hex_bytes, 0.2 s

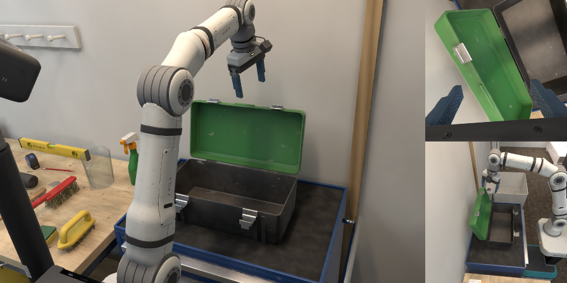R 81 409 1097, 12 98 15, -71 19 -68, 92. Camera 835, -4 47 88, 100 8 0

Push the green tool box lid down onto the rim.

5B26B68D885A7AB58729E
